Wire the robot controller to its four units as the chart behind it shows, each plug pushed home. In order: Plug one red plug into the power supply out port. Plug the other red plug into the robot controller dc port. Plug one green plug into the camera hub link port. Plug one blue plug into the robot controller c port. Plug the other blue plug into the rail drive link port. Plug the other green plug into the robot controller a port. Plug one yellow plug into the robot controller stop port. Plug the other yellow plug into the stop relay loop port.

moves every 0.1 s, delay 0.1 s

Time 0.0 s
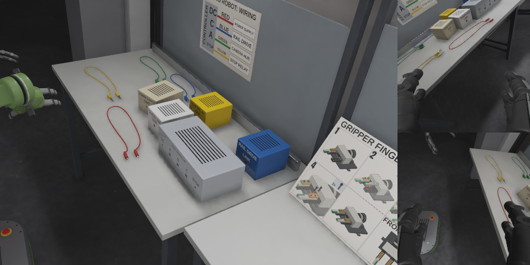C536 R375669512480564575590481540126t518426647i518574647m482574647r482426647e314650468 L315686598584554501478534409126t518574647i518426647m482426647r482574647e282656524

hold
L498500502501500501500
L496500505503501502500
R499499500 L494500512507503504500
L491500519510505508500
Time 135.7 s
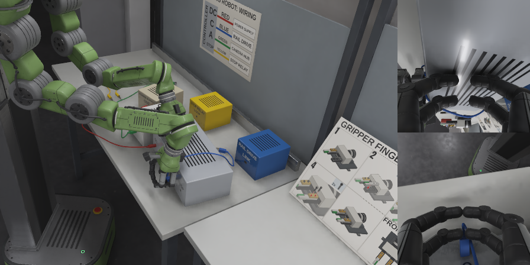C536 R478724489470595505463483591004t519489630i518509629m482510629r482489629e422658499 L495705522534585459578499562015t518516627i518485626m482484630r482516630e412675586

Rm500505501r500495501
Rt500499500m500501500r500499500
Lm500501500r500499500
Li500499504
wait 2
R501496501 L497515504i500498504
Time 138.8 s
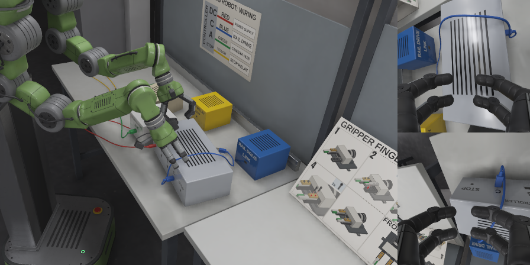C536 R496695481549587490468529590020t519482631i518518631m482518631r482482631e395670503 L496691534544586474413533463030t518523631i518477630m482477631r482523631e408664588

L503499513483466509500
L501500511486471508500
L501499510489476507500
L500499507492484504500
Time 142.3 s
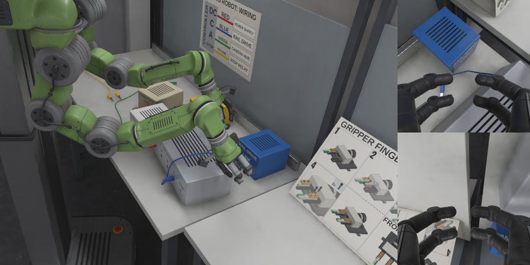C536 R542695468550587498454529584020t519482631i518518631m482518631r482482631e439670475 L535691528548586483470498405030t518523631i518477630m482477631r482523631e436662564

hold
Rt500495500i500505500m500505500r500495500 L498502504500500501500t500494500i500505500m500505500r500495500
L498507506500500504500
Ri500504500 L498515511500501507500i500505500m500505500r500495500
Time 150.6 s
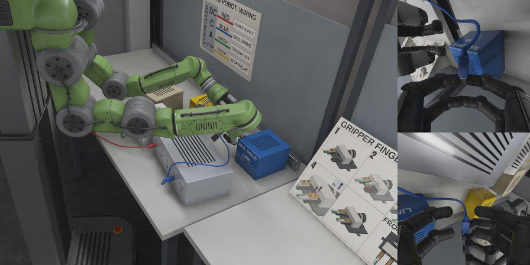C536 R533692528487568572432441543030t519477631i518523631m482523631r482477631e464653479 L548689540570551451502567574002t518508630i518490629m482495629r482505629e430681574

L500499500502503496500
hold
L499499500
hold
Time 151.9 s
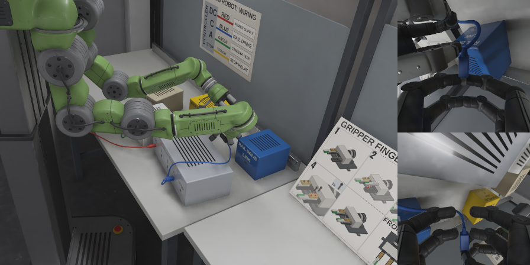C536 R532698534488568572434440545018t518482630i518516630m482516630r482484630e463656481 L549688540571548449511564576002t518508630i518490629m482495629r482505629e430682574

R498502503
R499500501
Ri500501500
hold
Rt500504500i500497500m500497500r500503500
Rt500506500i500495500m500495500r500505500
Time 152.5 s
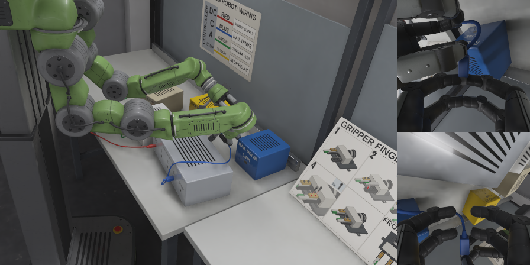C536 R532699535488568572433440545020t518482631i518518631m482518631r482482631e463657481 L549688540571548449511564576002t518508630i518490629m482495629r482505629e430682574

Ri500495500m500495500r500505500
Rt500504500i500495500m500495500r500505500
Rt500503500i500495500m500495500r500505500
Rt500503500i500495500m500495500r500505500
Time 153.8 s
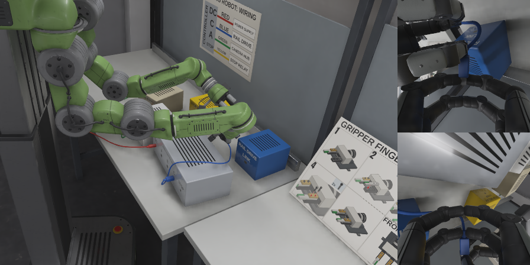C536 R532699535488568572433440545000t518495633i518506633m482509631r482491631e463657481 L549688540571548449511564576002t518508630i518490629m482495629r482505629e430682574

Rm500495498r500505498 Lt500501500i500500501m500500501r500500501
Rt500506496i500491495m500494497r500507497 Li500499500m500499500r500501500
Rm500493496r500507496 Lt500501499i500498499m500499499r500501499
Rt500507496i500490495m500492496r500508496 Lt500502499i500498499m500498499r500502499
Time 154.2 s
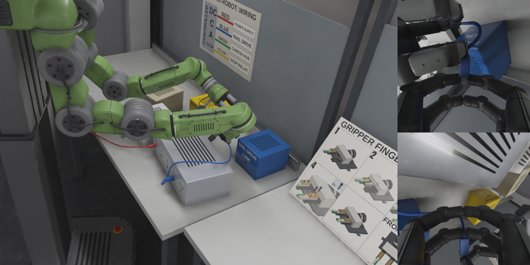C536 R532699535488568572433440545000t518494631i518506632m482508631r482492631e463657481 L549688540571548449511564576005t518510631i518489630m482493630r482507630e430682574

Ri500489493m500491495r500509495 Lt500506501i500494500m500493500r500507500
Rt500508495i500488493m500490495 Lt500511501i500489501m500488501r500512501
Ri500488492m500490494r500510494 Lt500508500i500492501
Rt500509494i500487491m500489493r500511493 Lt500504500i500496501r500507501
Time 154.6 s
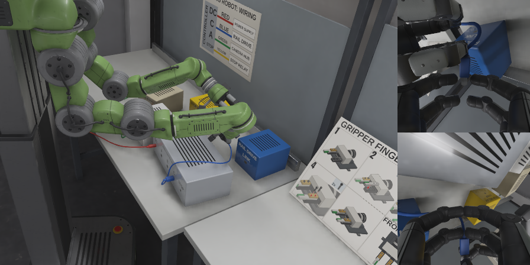C536 R532699535488568572433440545000t518495631i518505632m482508631r482492631e463657481 L549688540571548449511564576024t518520631i518480630m482483630r482517630e430682574

Ri500486491m500488493r500512493 Lm500497500
Rt500510493m500487492r500513492
Ri500485490r500514492 Lr500501500
Rt500511493i500484489m500486491r500514491 L497498501
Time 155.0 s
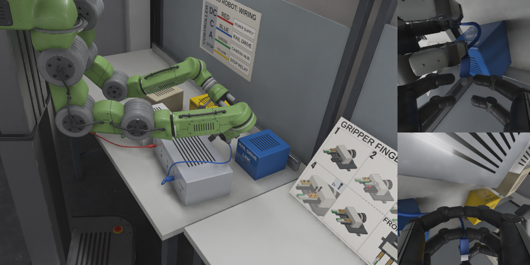C536 R532699535488568572433440545000t518495631i518505632m482508631r482492631e463657481 L549688540571548449511564576025t518520631i518479631m482481630r482519631e430682574

Rt500511492i500483488m500485490r500515490 L494496503
Rt500512492i500482488m500484490r500516490 L489493507
Ri500482487m500484489r500517489 L485491510
Rt500512491i500481487m500483489 L485489511
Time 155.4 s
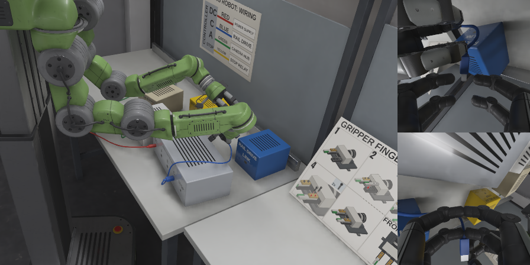C536 R532699535488568572433440545000t518495631i518505632m482508631r482492631e463657481 L545686543572548449511564576025t518520631i518480631m482480630r482520631e428682575

Rt500513491i500480486m500482488r500518488 L486490510
Rt500513490i500480485m500482487r500519487 L489493507
Rt500514490i500479485m500481487 L492495505
Rt500514489i500478484m500480486r500520486
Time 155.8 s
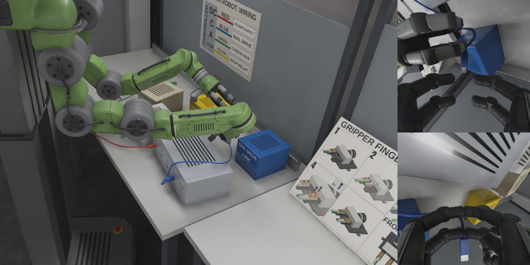C536 R532698535488568572433440545000t518495631i518505631m482508631r482492631e463657481 L540683546572548449511564576025t518520631i518480631m482480630r482520631e424682575

Rt500514489m500480485r500521485
Rt500515489i500477483m500479485
Rt500515488i500477482m500478484r500522484
R499499500499500500500t500516488i500476482m500478483r500522483 Lt500498500i500502500m500502500r500498500
R500498497497500500500i500476481m500477483r500523483 L502499499503501500500t500497499i500504499m500503499r500497499
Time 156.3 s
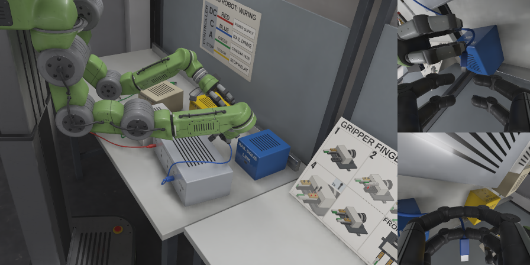C536 R532699535488568572434440545000t518495631i518505631m482508631r482492631e463657481 L540682547571548449511564576025t518520631i518480631m482480630r482520631e424682576

R501497494493501501500t500517487i500475480m500476482r500524482 L506500499507502500500t500498500i500502500m500501500r500498500
R503495488487502502500r500524481 L512502497513504501500t500498499i500503499m500503499r500497499
R505494483481503502500 L519504496518506502500t501500500i500500501m500500501r500500501
R507493477474504503500 L526504495524508503500i500499500
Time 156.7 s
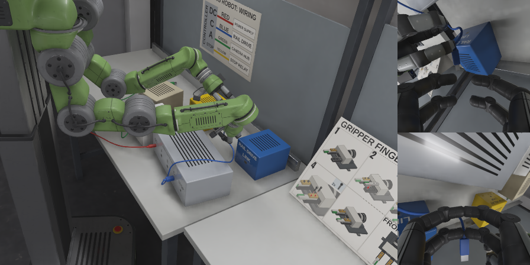C536 R534697530488580558436449557000t518496631i518505631m482508631r482492631e465652483 L545684546568558454515550585018t518517630i518483630m482483630r482517630e432679575

R509494473469505505500 L530505494529511504500t500501500i500499500
R510498471466506508500 L534506493528515505500m500499500r500501500
R510504471467505510500 L536508492525518505500
R508514476472504509500 L537511492519520504500
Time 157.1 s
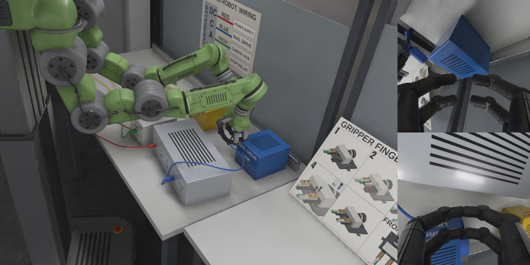C536 R538697518483596522445472578000t518496631i518505631m482508631r482492631e471644487 L558687544556576467531518594020t518518630i518482630m482482631r482518631e449671571

R505526482479504507500 L538514492514522503500
R502536490488502504500 L536515492509522501500
R499541496495500501500 L532515492506520500500
R497540499 L523518494503515499500
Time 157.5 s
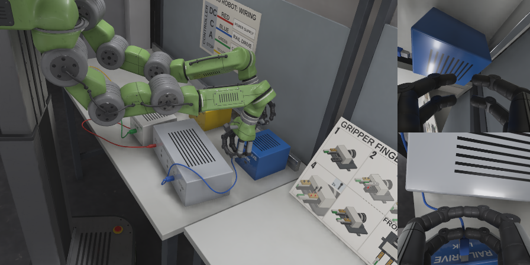C536 R540710511474596498450488586000t518496631i518505631m482508631r482492631e481641493 L575695540542584466559503580020t518518630i518482630m482482631r482518631e470657569

R497534500 L514520497502510499500
R498524500 L505521500
R498515500e501515500 L500519501e503498500
R498507500 L497517500
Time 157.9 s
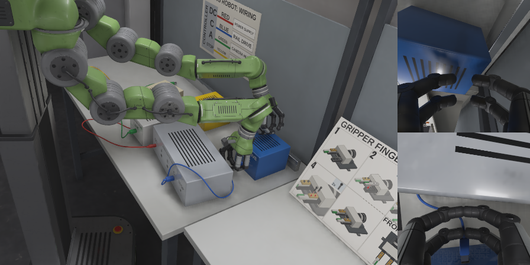C536 R540723510474596497450489586000t518496631i518505631m482508631r482492631e482648493 L581703538537585464569500572020t518518630i518482630m482482631r482518631e480648568

L496513500
L494517499
L494520499t500500502i500499502
L494521500
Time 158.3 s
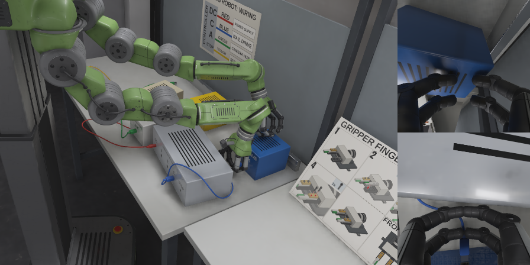C536 R540724510475597497450489586000t518496631i518505631m482508631r482492631e482651493 L581705538539585464569499572019t518518628i518483628m482482631r482518631e479648568

Lt500500502i500499502m500503499r500497499
Lt500498501i500503501m500506497r500494497
Lt500497500i500504500m500507496r500493496
Lm500505498r500495498
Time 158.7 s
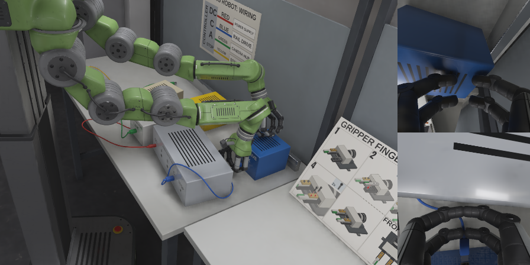C536 R540724510475597497450489586000t518496631i518505631m482508631r482492631e482651493 L581705538539585464569499572018t518518627i518484627m482487628r482513628e480648568

Lm500502500r500498500
R501500500 Lt500499502i500502502m500499501r500501501
R502500501 Lt500499503i500501503m500497501r500502501
Li500500503m500497501r500503501
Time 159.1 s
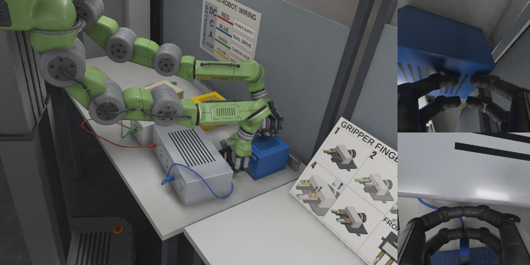C536 R540724510475597497450489586000t518496631i518505631m482508631r482492631e482651493 L581705538539585465569499572015t518516627i518485626m482488628r482512628e480648568

Lt500500503m500497501r500503501
R500500500 Lt500501503i500499504m500497501r500503501
Lm500498501
R501498501 Li500498504m500498501r500502501
R501494502499500502500
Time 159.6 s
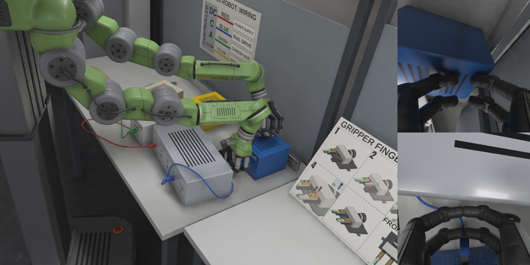C536 R540724510475597497450489586000t518496631i518505631m482508631r482492631e482651493 L581705538539585465569499572015t518516627i518485626m482484629r482515629e480648568

R501494502
R501497501499500501500
R502500501
R502502502 Lt500502503r500501500
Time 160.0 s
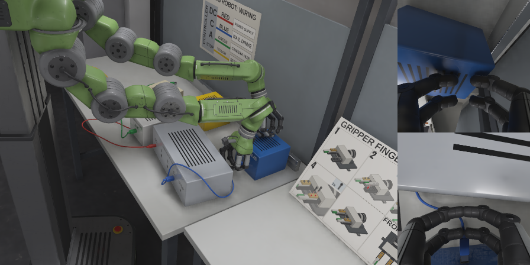C536 R540722511473596496450489586000t518496631i518505631m482508631r482492631e484649494 L581705538539585464569499572015t518516627i518485626m482483630r482516630e480648568

R502503502
R503503502
R503503502 Lt500501503
R502502502 Li500499504r500499500
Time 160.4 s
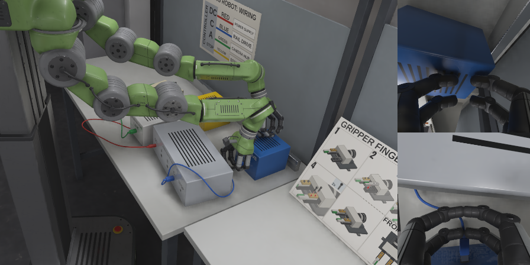C536 R541723511473596496450489586000t518496631i518505631m482508631r482492631e486648495 L581705538539585465569499572015t518516627i518485626m482483630r482517630e480648568

R502502502 Lm500501500
R504501502
hold
R503500501
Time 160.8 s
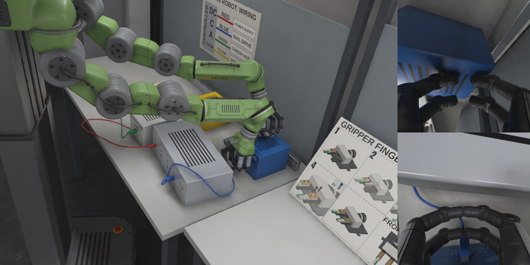C536 R542724512473596496450489586000t518496631i518505631m482508631r482492631e487647495 L581705538539585465569499572015t518516627i518485627m482484630r482516630e480648568

Lm500499500
hold
Li500498503r500501500
hold
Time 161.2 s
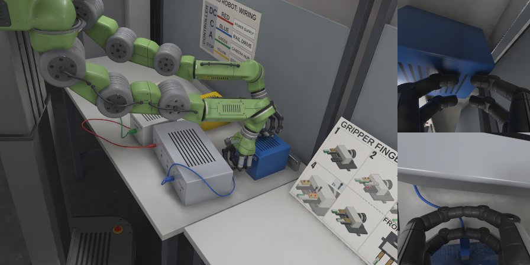C536 R543724512473596496450489586000t518496631i518505631m482508631r482492631e487647495 L581705538539585465569499572015t518516627i518485627m482483630r482517630e480648568

R502500502 Li500498504
R505499504
R507499506 Li500499503m500501500r500499500
R509498507
R510497507
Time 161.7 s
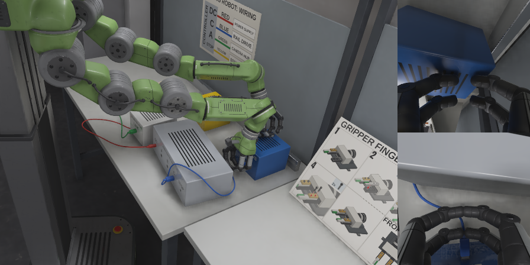C536 R543724512472596496450489586000t518496631i518505631m482508631r482492631e489645496 L580705538539585465569498572015t518517628i518486627m482483630r482517630e480648568

Rm500476481
Li500496504m500499500
Lr500501500
Li500495504
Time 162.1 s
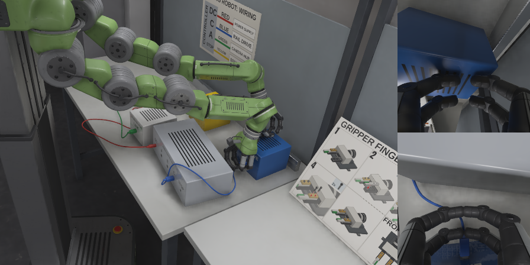C536 R544724513472596496450489586000t518496631i518505631m482508631r482492631e491643497 L580705538539585465569498572012t518516627i518488626m482484630r482516630e480648568

R506497505 Lt500501503
R508497506
R509496507
R509496508
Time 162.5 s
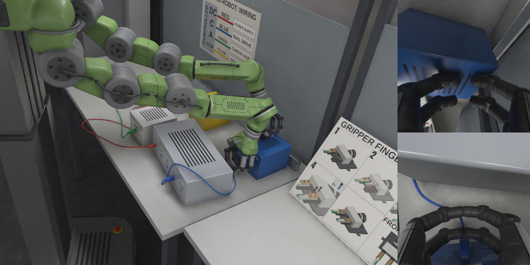C536 R545724513472596495450489586000t518496631i518505631m482508631r482492631e492642497 L580705538539585465569498572013t518517627i518488626m482483630r482517630e480648568

Re501499502
hold
R504497505
hold
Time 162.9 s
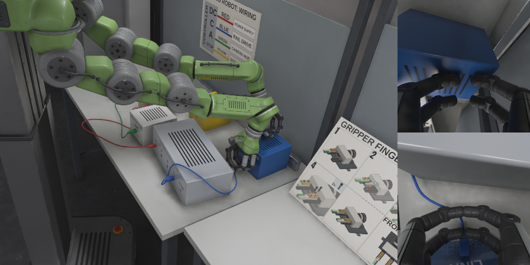C536 R546724514472596496450490586000t518496631i518505631m482508631r482492631e493642497 L580705538539585465569498572012t518516627i518488626m482483630r482517630e480648568

hold
R502499502
R500501499
R499501499
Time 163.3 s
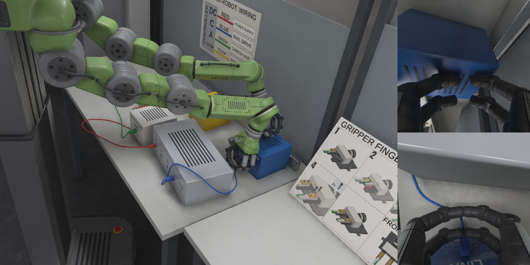C536 R546724514473596496450489586000t518496631i518505631m482508631r482492631e492643497 L581705538539585465569498572012t518516627i518488626m482483630r482517630e480648568

R498501500
R498501500
hold
R499501500
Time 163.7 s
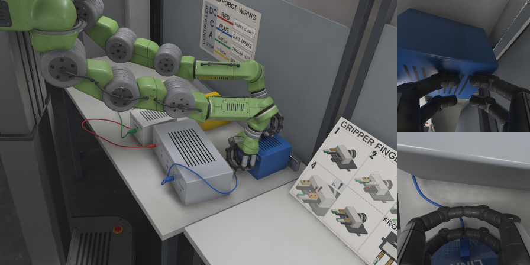C536 R546724514473596496450489586000t518496631i518505631m482508631r482492631e491646496 L581705538539585465569498572013t518515627i518487626m482483630r482517630e480648568

R500501500m500477482r500524482
Rt500510491i500483486m500483487r500517487
Rt500498497i500498495m500497495r500503495
Rt500489501i500510500m500507500r500493500
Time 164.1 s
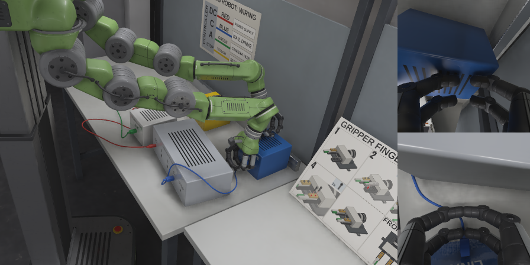C536 R546724513473596496450489586000t518495631i518505631m482508630r482492631e491645496 L581705538539585465569498572013t518516627i518487626m482483630r482517630e480648568

Rt500489502i500512501m500509501r500491501
Rt500491502m500510502r500490502
Rt500497500m500505501r500495501
Rt500499499r500499500
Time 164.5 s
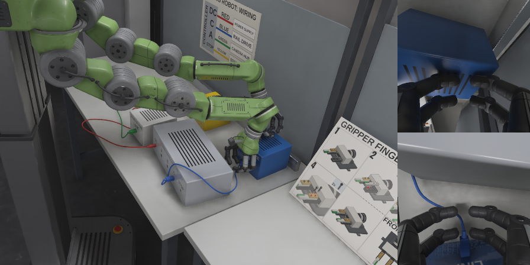C536 R546724513473596496450489586016t518484632i518516631m482517631r482483631e491645496 L581705538539585465569498572013t518516627i518487626m482483630r482517630e480648568

Rm500499500
hold
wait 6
R499495500 L494514500
R500489500500501499500t500499500i500501500m500502500r500499500 L494507500
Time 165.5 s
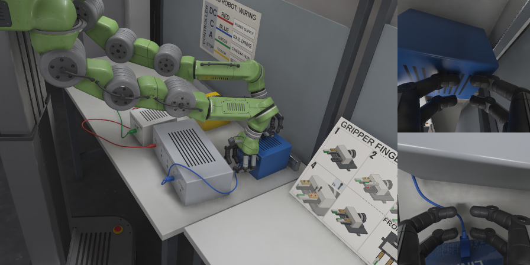C536 R546724513473596496450489586018t518483631i518517631m482516631r482483631e491645496 L581705538539585465569498572012t518516627i518487626m482483630r482517630e480648568

R499482500501501494500e482519495 L494496501t500503503i500494504m500498500r500502500e497506501
R497476499503500488500 L493486503499498501500t500505503i500492504m500496501r500504501
R495473499505500481500 L492483509499494500500t500506502i500493502m500494501r500505501
R495472500506500476500 L488487515500490500500i500495501
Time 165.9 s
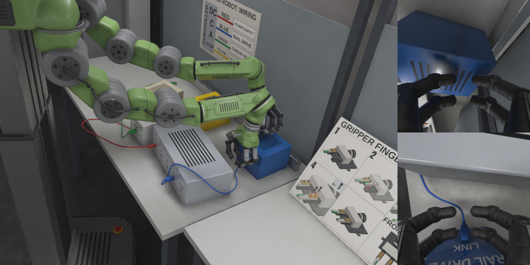C536 R547716513486599499449493586019t518482631i518518631m482518631r482482631e483653494 L579702539538586465568500574022t518520630i518481630m482481630r482519630e478650568

R496471500506500473500 L485491523502485500500i500497500m500497500r500503500
R499470500507500471500 L483491531502480500500
R501472500507500472500 L481492536502477500500
R501476500506501476500 L481493538501475500500
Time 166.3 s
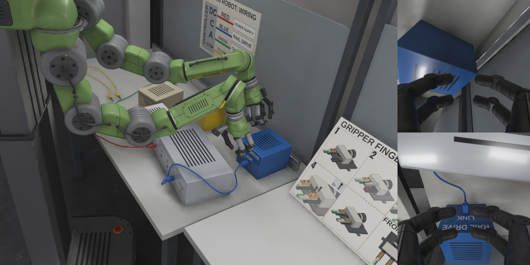C536 R547702514528596510449506586019t518482631i518518631m482518631r482482631e462669489 L573697551545586478547498588030t518523631i518477631m482477631r482523631e470658570

R501483501504501483500 L481494538499475499500
R500489500502500489500 L480495539498475499500
R500495500501500494500 L480497540496475499500
L481498540495475499500
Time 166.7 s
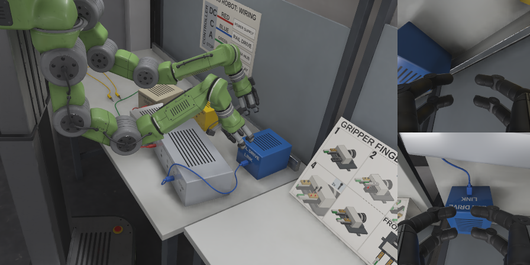C536 R548695514549586514452513587019t518482631i518518631m482518631r482482631e452676486 L564695568552585495511500599030t518523631i518477631m482477631r482523631e459665573

L481499539493476500500
L482500539492477500500
L484501535493480499500
L486501529494483499500
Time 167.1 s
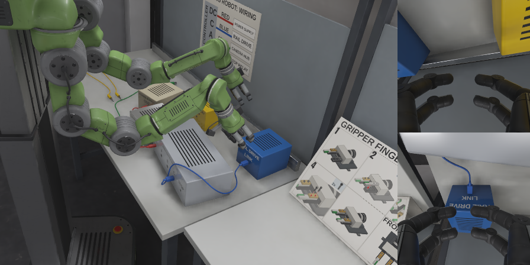C536 R549695514549586515452513587019t518482631i518518631m482518631r482482631e451676486 L556695586553585504475511596030t518523631i518477631m482477631r482523631e452668578

L490500520495488500500
L494500512497492500500
L496500506
L498500502500499500500
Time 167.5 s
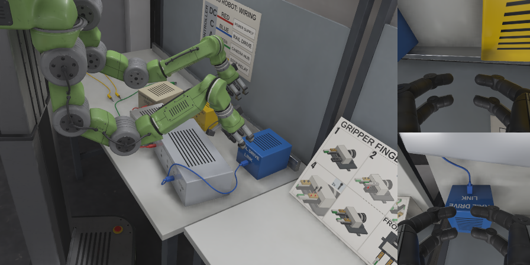C536 R549695514549586515452513587019t518482631i518518631m482518631r482482631e451676486 L553695594553585507460517590030t518523631i518477631m482477631r482523631e448670580

hold
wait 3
R498499500
R498498500
hold
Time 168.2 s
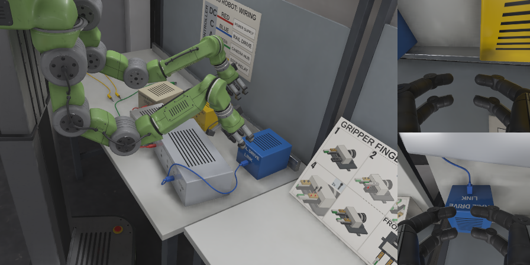C536 R548695514549586514452513587019t518482631i518518631m482518631r482482631e451676486 L553695594553585507460517590030t518523631i518477631m482477631r482523631e448670580

hold
hold
B497503499
B491509496
B483517492
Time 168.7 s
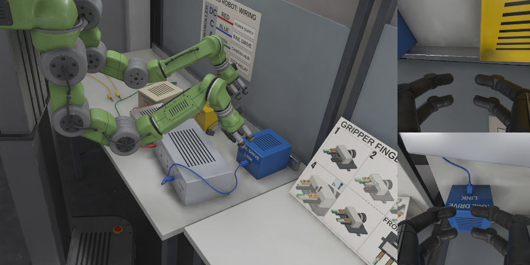C536 R548696514549586515452513587019t518482631i518518631m482518631r482482631e449676487 L552695594553585507460517590030t518523631i518477631m482477631r482523631e446670581

R496497502500500499500 B475526489
B468533487
B463538484
R498499502 B459542482
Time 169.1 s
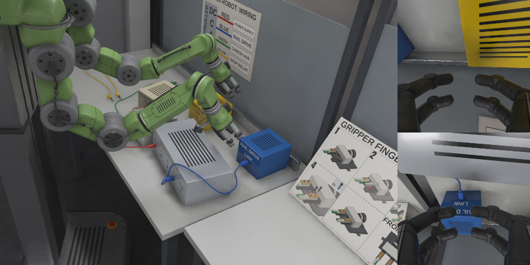C536 R537695518550586513455512588019t518482631i518518631m482518631r482482631e438676494 L543695598553585506463517591030t518523631i518477631m482477631r482523631e438670588

B456546481
B455547481
B456546481
B458544482
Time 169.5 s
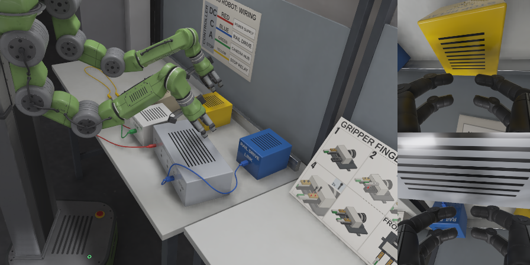C536 R515695528551586510460513591019t518482631i518518631m482518631r482482631e415676509 L527695608553585503468517593030t518523631i518477631m482477631r482523631e421670603

B461540483
B466535485
B472529488
B479521491
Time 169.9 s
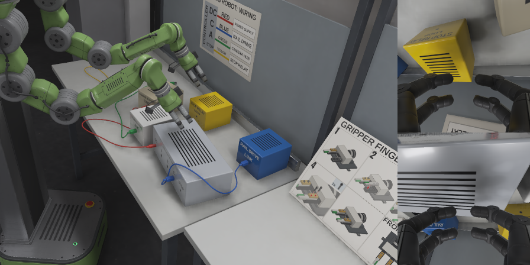C536 R494695540552585507465513593019t518482631i518518631m482518631r482482631e393676527 L510695618554584499473518595030t518523631i518477631m482477631r482523631e404670620

B487513494
hold
hold
hold
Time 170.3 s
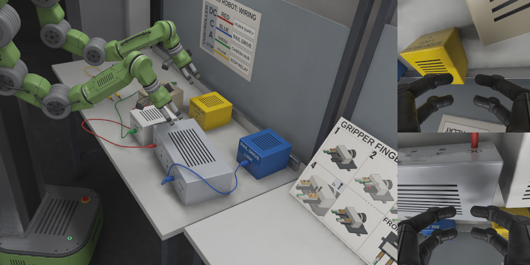C536 R489695542552585506467513593019t518482631i518518631m482518631r482482631e389676530 L506695621553584499475518595030t518523631i518477631m482477631r482523631e402670623

hold
hold
hold
hold
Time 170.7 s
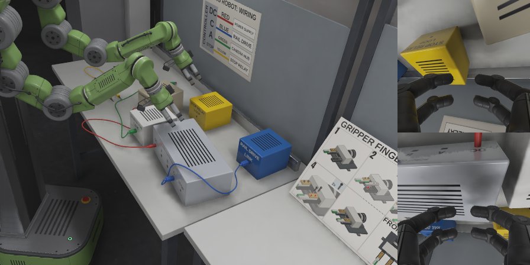C536 R490695541551586507467513593019t518482631i518518631m482518631r482482631e389676530 L507695620553585499475517595030t518523631i518477631m482477631r482523631e401670623

hold
hold
hold
Rt500498500i500502500m500502500r500498500 L497499505
